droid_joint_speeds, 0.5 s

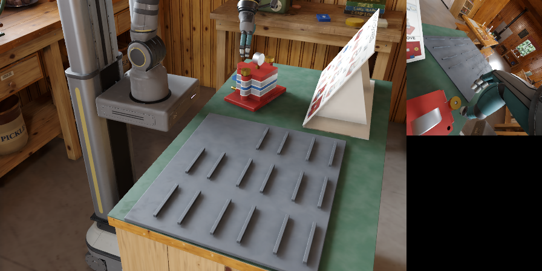R joints 6 -1 31 104 -35 89 111, 395 44 188, 0 0 -100, 15 -99 0, 44, tips 12 11 104, 18 67 105, 4 68 105. Torso joints 489. Base. Camera 728 -1112 657, -32 77 -55, 92 38 -1

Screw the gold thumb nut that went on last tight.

[0.01, -0.50, -0.12, 0.07, 0.18, 0.22, -0.34, 0.00, 0.002, -0.040, -0.002, 0.000, 0.040, -0.001, 0.000, 0.042, 0.001, 0.000, 0.000, 0.000, 0.000]
